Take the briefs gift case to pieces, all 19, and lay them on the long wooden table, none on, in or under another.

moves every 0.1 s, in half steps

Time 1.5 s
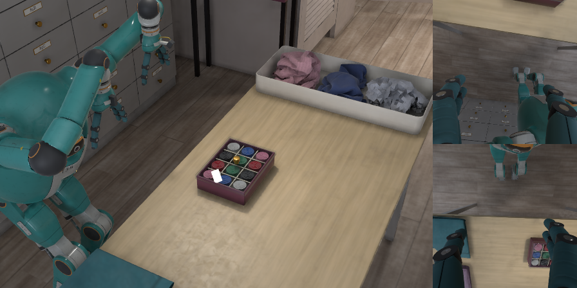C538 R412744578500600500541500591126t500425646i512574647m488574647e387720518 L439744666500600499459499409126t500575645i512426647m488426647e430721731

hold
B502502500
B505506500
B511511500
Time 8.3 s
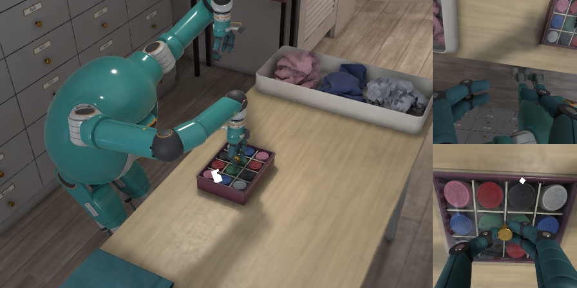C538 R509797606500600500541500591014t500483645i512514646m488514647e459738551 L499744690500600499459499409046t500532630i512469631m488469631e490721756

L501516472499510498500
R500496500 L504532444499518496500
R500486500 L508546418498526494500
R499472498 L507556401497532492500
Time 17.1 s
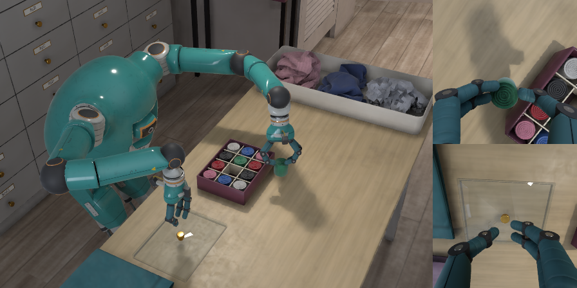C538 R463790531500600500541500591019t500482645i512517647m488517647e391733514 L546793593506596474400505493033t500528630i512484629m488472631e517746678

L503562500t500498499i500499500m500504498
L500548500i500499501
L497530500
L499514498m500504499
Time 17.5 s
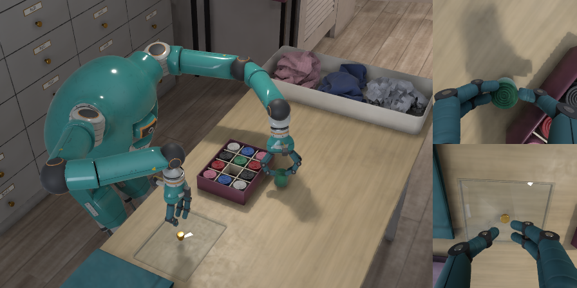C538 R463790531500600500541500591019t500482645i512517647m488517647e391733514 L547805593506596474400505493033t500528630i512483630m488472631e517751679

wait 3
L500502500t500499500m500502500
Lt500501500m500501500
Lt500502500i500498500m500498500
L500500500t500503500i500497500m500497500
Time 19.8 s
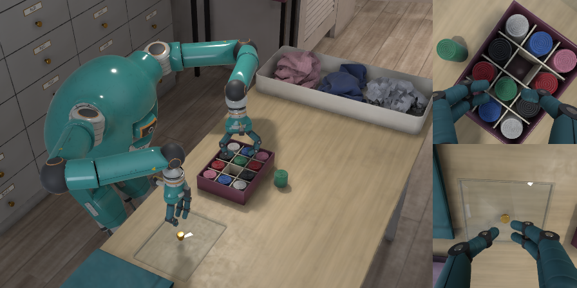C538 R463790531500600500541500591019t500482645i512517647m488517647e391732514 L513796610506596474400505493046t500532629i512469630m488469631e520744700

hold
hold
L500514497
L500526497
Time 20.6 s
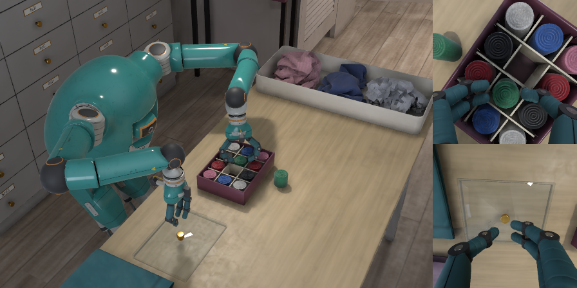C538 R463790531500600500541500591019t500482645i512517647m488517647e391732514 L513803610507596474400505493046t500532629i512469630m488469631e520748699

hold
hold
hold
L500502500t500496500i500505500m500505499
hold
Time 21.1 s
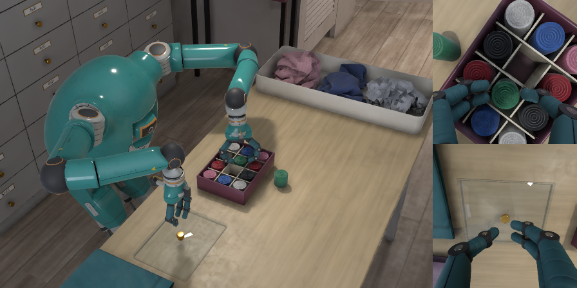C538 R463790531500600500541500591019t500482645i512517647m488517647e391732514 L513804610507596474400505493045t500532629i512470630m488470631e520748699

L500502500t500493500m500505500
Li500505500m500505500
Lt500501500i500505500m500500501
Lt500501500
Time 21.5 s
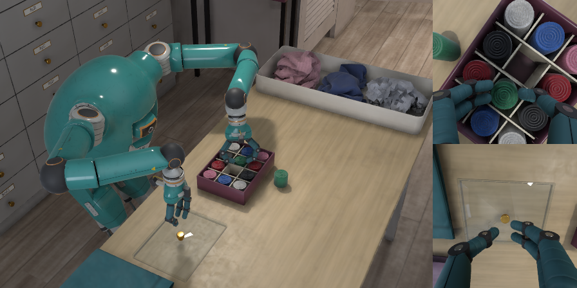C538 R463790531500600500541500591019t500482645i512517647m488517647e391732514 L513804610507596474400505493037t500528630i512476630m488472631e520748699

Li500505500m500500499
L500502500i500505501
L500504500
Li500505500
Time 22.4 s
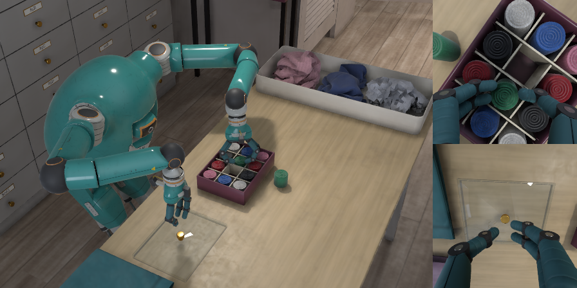C538 R463790531500600500541500591019t500482645i512517647m488517647e391732514 L513804610506596474400505493035t500529629i512480631m488472630e520749699

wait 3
L501506502
L501504502
L500500500
L500496500
L500492500
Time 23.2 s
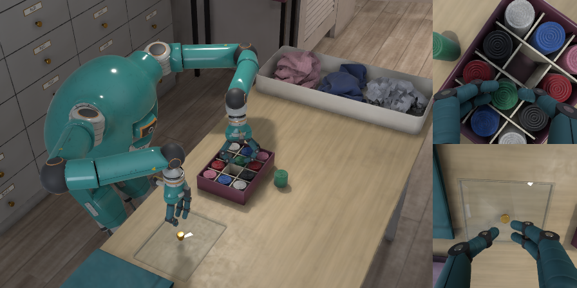C538 R463790531500600500541500591019t500482645i512517647m488517647e391732514 L513804610506596474400505493033t500528630i512483629m488472631e520749699

L497488500t500497499i500501500m500504499
L497482500t500498499i500499501m500504499
R504500505 L497478500e499480496
R520502533500502500500e528500501 L499474498
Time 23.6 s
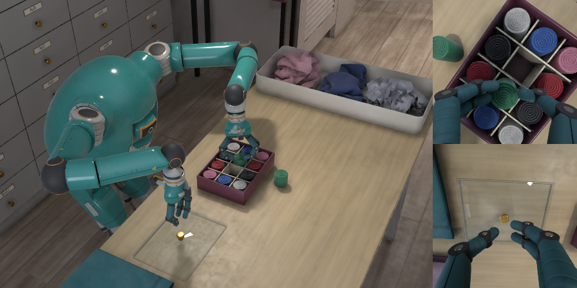C538 R464790531500600500541500591019t500482645i512517647m488517647e392732514 L512801610507596474400505493033t500528630i512483630m488472631e520746699

R539504566e558500503 L500472500
R555504591500502500500 L501466502
R564506605500504500500 L501466502
R567504610500504500500 L500460500
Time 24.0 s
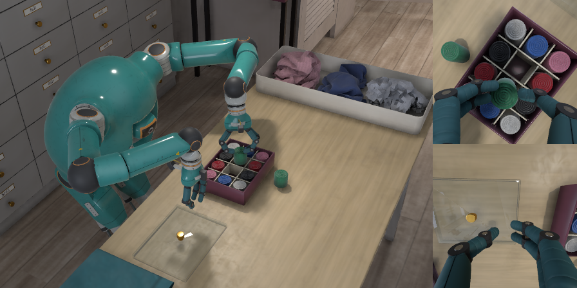C538 R476791552500600500543500590019t500482645i512517647m488517647e409734516 L512792610507596474400505493033t500528630i512483630m488472631e520742699

R567506610500504500500 L502460499
R566506611e611504546 L513452500
R566506611502504499500e607498554 L530452500
R566506611e603500564 L556470500
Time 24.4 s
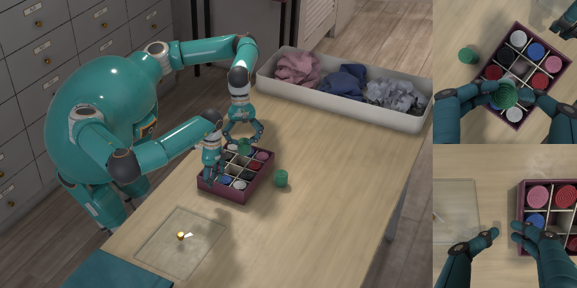C538 R491793576499600500546500589019t500482645i512517647m488517647e433735526 L517783610507596474400505493033t500528630i512483630m488472631e519737699

R566506611500504500500 L580494499
R566504608 L593504499
R564506605500502497500 L596508499500500500500
R552506586500502497500 L593508499
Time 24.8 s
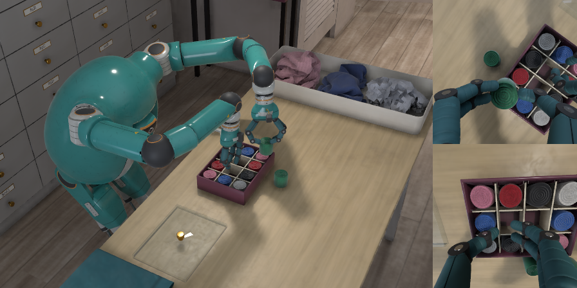C538 R505794599499600500548501588019t500482645i512518647m488518647e453736543 L537784610506596474400504493033t500528630i512483630m488472631e519739698

R537504565502502499500e541500557 L591508500
R521502534502502499500 L584518501t500497499i500501499m500504498
R506500511 L573532499t500496499m500505498
L547550499
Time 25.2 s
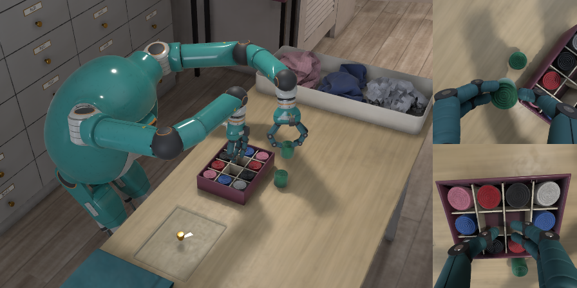C538 R509794606500600500549500587019t500482645i512518647m488518647e459736551 L554789610506596474400504493033t500528630i512484629m488472631e519742693

L522560498i500501500
L507568499
L503564500t500498499i500499501m500504499
L500550500
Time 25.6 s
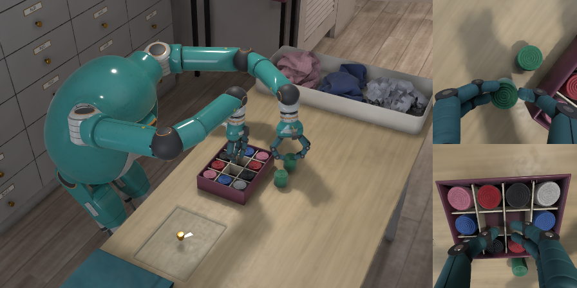C538 R509794606500600500549500587019t500482645i512518647m488518647e459736551 L556803610507596474400505493033t500528630i512484630m488472631e520749692

L500532500
L500514500
hold
hold
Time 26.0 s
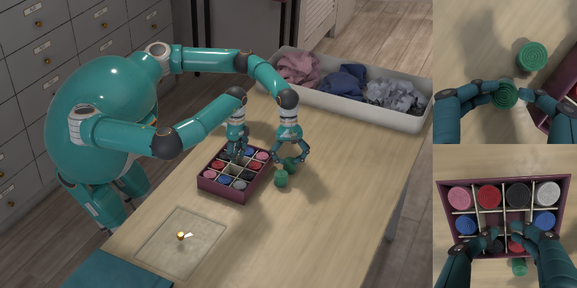C538 R509794606500600500549500587019t500482645i512518647m488518647e459736551 L556805610507596474400505493033t500528630i512483630m488472631e520751693

R502516499503500498500 L500502500m500503499
R502534499505500496500 Lt500499500m500501500
R499540498508500497500 Lt500501500i500499500m500499500
R499538498508500497500 Lt500503500i500498500m500498500
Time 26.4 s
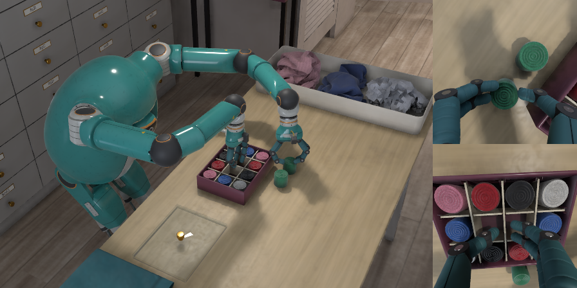C538 R509801605502600504549495587019t500482645i512518647m488518647e458740549 L556806610507596474400505493034t500528630i512483630m488472631e520752693

R502532499 L500492500t500504500i500496500m500496500
R500526500 L500480500t500503500
R501514502 L500458500t500501500i500493500m500498500
R498506501 L500440500t500499500i500492500m500502500
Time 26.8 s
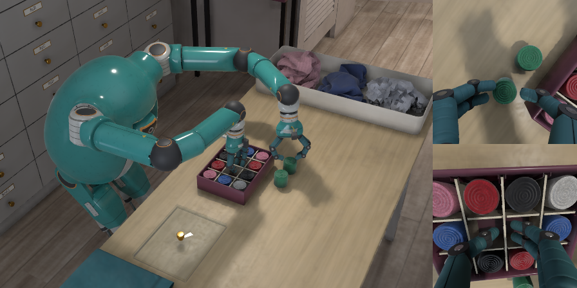C538 R509805605503600505549494587019t500482645i512518647m488518647e458743548 L556801610507596474400505493040t500531630i512479630m488469631e520749693

L500436500m500503500
L498446501t500498500m500503500
L500468500
hold
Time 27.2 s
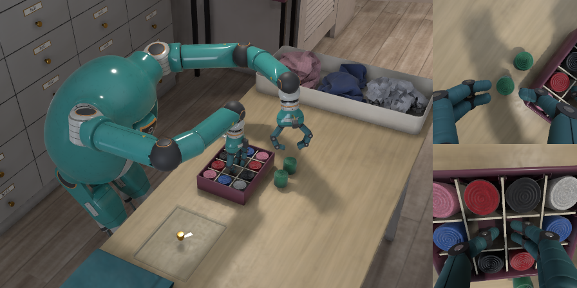C538 R509805606503600505549494587019t500482645i512518647m488518647e458744547 L556790610507596474400505493040t500529630i512472630m488471631e519744692

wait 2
Li500499501
Lt500505505i500494506m500495505
Lt500517513i500480514m500481514
Lt500531516i500465516m500465516
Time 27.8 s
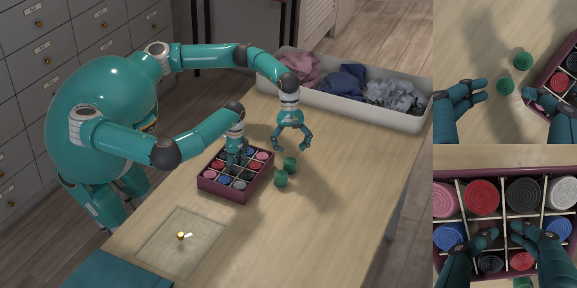C538 R509805606503600505549494587019t500482645i512518647m488518647e458744547 L556790610507596474400505493062t500539639i512460640m488460640e519744692

Lt500536511i500462510m500462510
hold
Lt500516499
Lt500508499i500496500m500496500
hold
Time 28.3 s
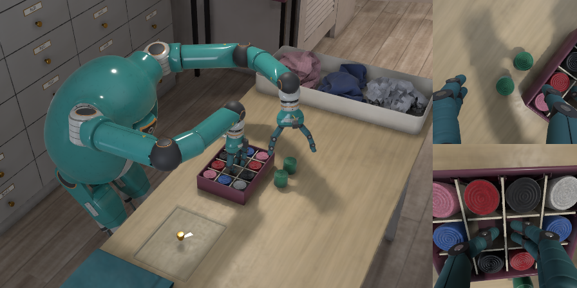C538 R509805606503600505549494587019t500482645i512518647m488518647e458744547 L556790610507596474400505493126t500574646i512426647m488426647e519744692

Rt500504500i500496500m500496500 Lt500497500i500504500m500505500
Ri500495500m500495500 Lt500488500i500512500m500512500
Rt500505500i500495500m500495500 Lm500511500
Rt500504500i500495500m500495500 Lt500490499i500510499m500511499
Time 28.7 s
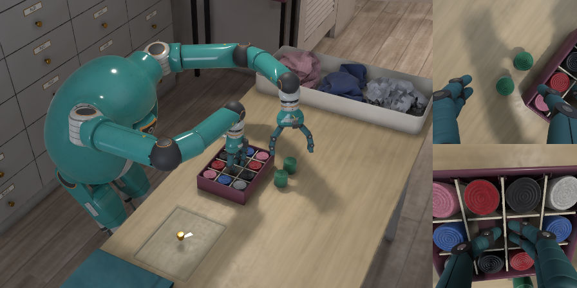C538 R509805606503600505549494587010t500486645i512513647m488513647e458744547 L556790610507596474400505493109t500564646i512437647m488438647e519744692

Rt500504500i500495500m500495500 Lt500493499i500510499m500511499
Rt500504500i500495500m500495500 Lt500494500i500511500m500511500
Rt500504500i500495500m500494500 Lt500495500i500512500m500512500
Rt500504500i500495500m500494500 Lt500494500i500512500m500513500
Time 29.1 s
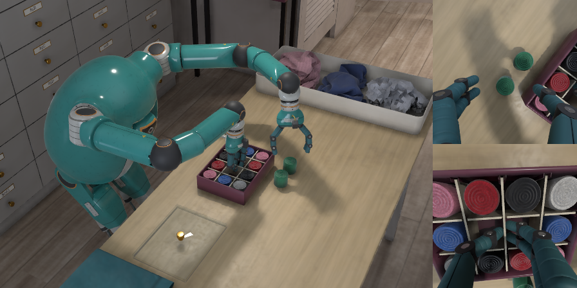C538 R509805606503600505549494587001t500490645i512508647m488508647e458744547 L556790610507596474400505493088t500556646i512450647m488451647e519744692

Rt500501500i500498500m500499500 Lt500493500i500512500m500512500
Rt500504498i500496498m500496498 Lt500492500i500512500m500512500
Rt500509495i500493496m500493496 Lt500491500i500512500m500512500
Rt500513494i500490495m500490495 Lt500491500i500512500m500512500
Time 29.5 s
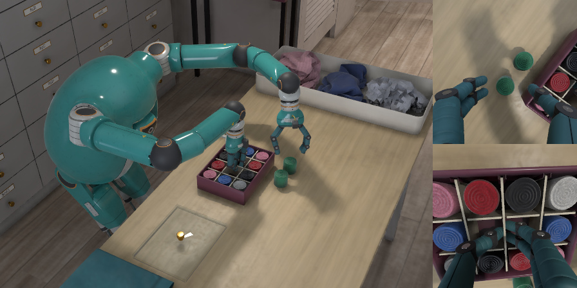C538 R509806606503600505549494587000t500491645i512507647m488507647e458744548 L556790610507596474400505493065t500547646i512464647m488466647e519744692

Rt500512494 Lt500491500i500512500m500512500
Rm500490496 Lt500491500i500512500m500512500
Lt500489500i500512500m500512500
Lt500488500i500512500m500511500
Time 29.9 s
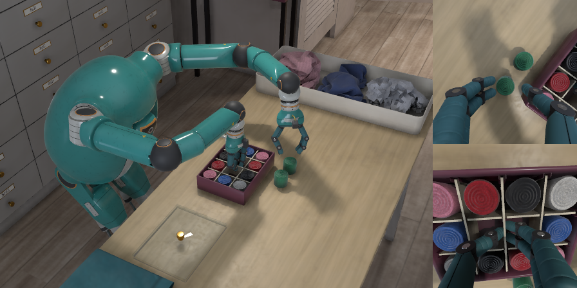C538 R509806606503600505549494587000t500492645i512507646m488507647e458744547 L556790610507596474400505493040t500535646i512478647m488479647e519744692

Lt500488500i500505500m500505500
Lt500487500i500506500m500505500
Lt500487500
Lt500498499i500503499
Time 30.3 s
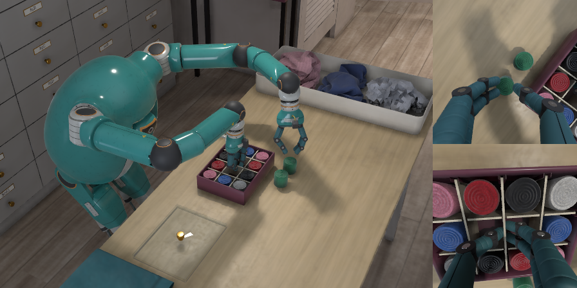C538 R509806606503600505549494587000t500492645i512507646m488507647e458744547 L556790610507596474400505493021t500522646i512484647m488485647e519744692

Lt500495498i500506498m500505498
Lt500498500i500501500m500501500
Lt500492499i500504499m500504499
Lt500490497i500506498m500506498
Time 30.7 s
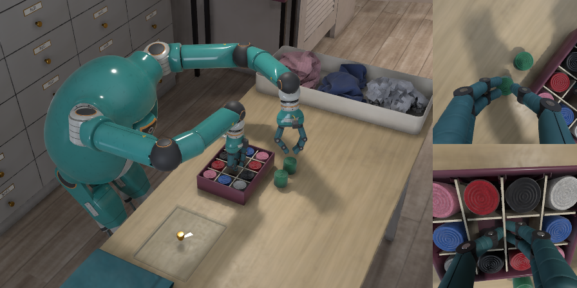C538 R509805606503600505549494587000t500492645i512507646m488507647e458744547 L556790610507596474400505493011t500516645i512488646m488488646e519744692

R500498500 Lt500498501i500498501m500498501
R500488500 Lm500496501
R500474500
R500454500e496468501 Lt500501500
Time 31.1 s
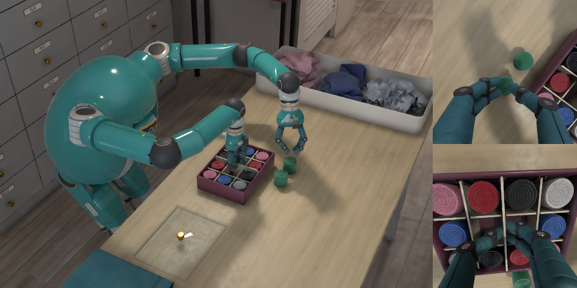C538 R509802606503600505549494587000t500492645i512507646m488507647e458742548 L556790610507596474400505493012t500515646i512486647m488486646e519744692

R500438500 Li500499500
R500424497
R501426489502506499500
R516450449509526493500
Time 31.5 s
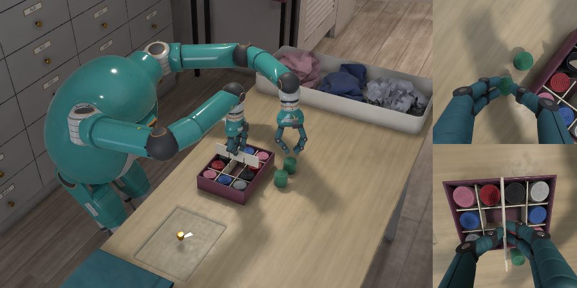C538 R509786604505600507552492585000t500492645i512507646m488507647e456734548 L556790610507596474400505493013t500515645i512485647m488485647e519744692

R531482406519546488500 L494500499501502502500
R537502381522558483500 L468502497506510501500
R539508377520562480500e431514430 L436504496508520501500
R538510379514560476500e431510440 L409504500514530502500
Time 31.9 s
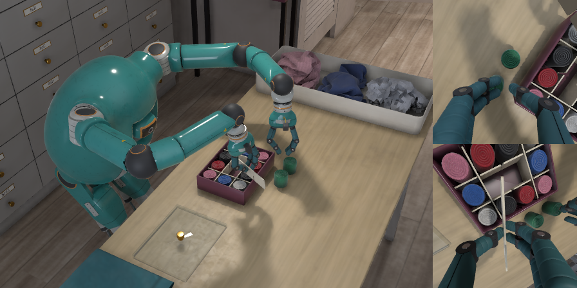C538 R517786582520597515578475558000t500492645i512507646m488507647e444737533 L549791609504597477400505501013t500515645i512485647m488485647e519744692

R538510379513562475500 L392506500517536502500e499490496
R538512379512562473500 L386508497517536502500e497486487
R538510379508562471500 L385508495517538499500
R538510379502562470500 L384508496517538499500
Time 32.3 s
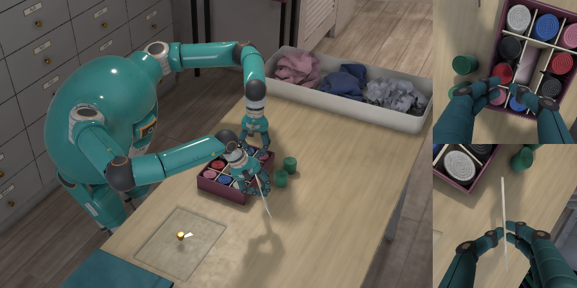C538 R527789552547588505588453510000t500492645i512507646m488507647e431740524 L521793609500600490405503532013t500515645i512485647m488485647e519741690

R538512382500560470500 L390508499517534499500
R541510383497562470500 L410506499514528499500
R539514387495560471500 L436504499509522498500
R535530402493554475500 L466502498504512499500
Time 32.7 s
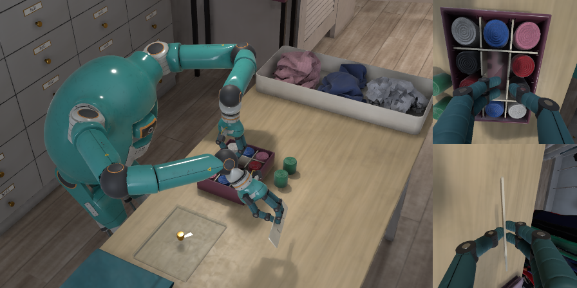C538 R535792526561576479572435474000t500492645i512507646m488507647e428744521 L504794609500600499413501550013t500515645i512485647m488485647e518740684

R529550420491544482500
R520568451493528488500e519534508 L500500500501500502500
R511576481e512532506
R503560498
